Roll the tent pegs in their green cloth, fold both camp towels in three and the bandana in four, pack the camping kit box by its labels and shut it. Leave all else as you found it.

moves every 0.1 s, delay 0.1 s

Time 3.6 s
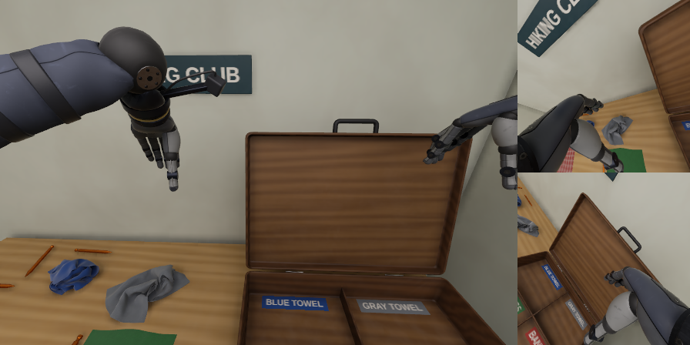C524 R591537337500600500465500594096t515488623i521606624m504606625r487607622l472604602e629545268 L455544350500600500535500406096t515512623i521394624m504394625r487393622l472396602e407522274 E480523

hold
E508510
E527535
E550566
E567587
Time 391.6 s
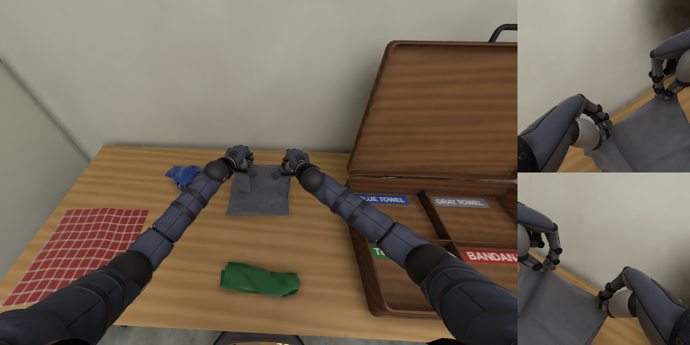C550 R523651386479590539500460592000t515541625i523547625m507552626r490543556l478542551e585613283 L489651389527589535483541410000t516458623i524445625m507446625r490457556l478459551e430620281 E500550

R502502523 L502502523501500500500
R503502523501500500500 L502502523501500500500
R503502524502500500500 L503503523501500500500
R502503523 L502503524502500500500
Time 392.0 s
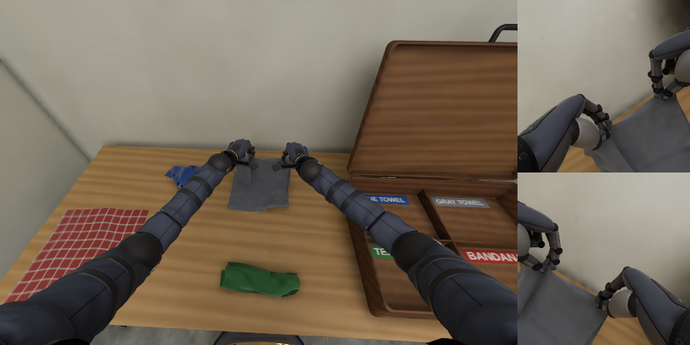C550 R524653397480589541499458591000t515541625i523547625m507552626r490543556l478542551e580611289 L490653400528589536483542411000t516458623i524445625m507446625r490457556l478459551e435614290 E500550

R503502523 L503502524
R502502522501500500500 L502502522
R501501513 L501500513501500500500
hold
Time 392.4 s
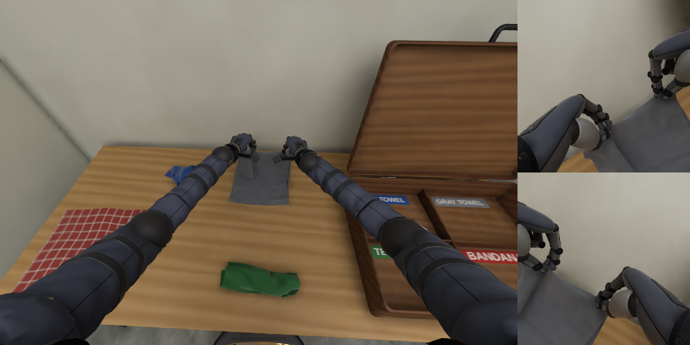C550 R525654405480588542499457590000t515541625i523547625m507552626r490543556l478542551e574608294 L491654409528588538483543411000t516458623i524445625m507446625r490457556l478459551e440607297 E500550

L500499499
R500499499
hold
hold
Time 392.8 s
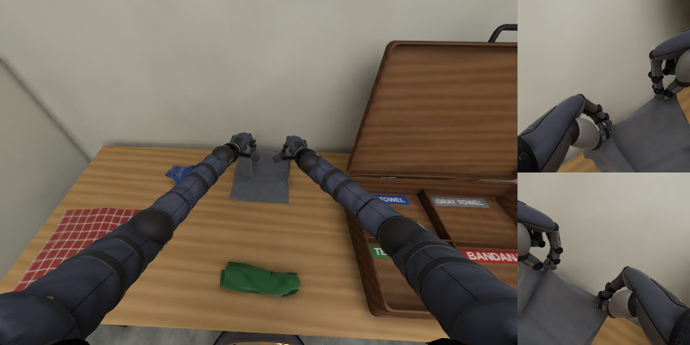C550 R525654405480588542499457590000t515541625i523547625m507552626r490543556l478542551e574608294 L491654409528588538483544412000t516458623i524445625m507446625r490457556l478459551e441607298 E500550

hold
hold
R500499499
hold
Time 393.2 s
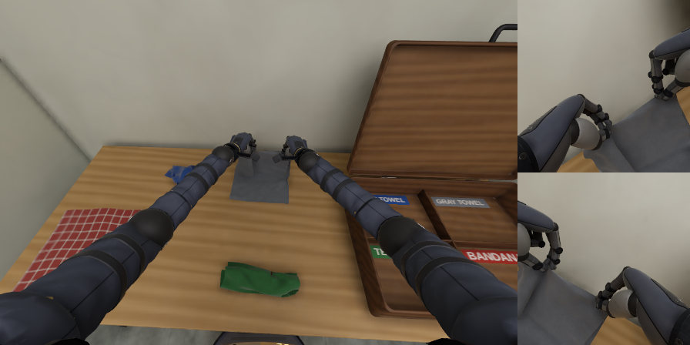C550 R525653405480588542499457590000t515541625i523547625m507552626r490543556l478542551e574608294 L491654409528588538483544412000t516458623i524445625m507446625r490457556l478459551e441607298 E500550

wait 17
L500500500
hold
hold
hold
hold
R500505499e499500500 L500505499500499500500
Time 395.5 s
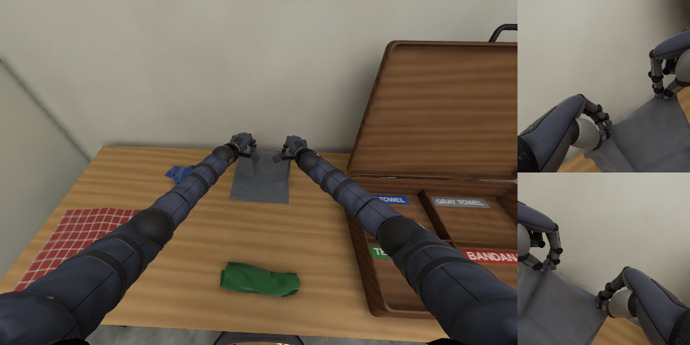C550 R525654405480588542499457590000t515541625i523547625m507552626r490543556l478542551e574608294 L491654409528588538483544412000t516458623i524445625m507446625r490457556l478459551e441607298 E500550

R500511499e497501499 L500511498
R500514499e495503499 L500514497
R500513498 L500512497
R500507493501500500500 L500507492
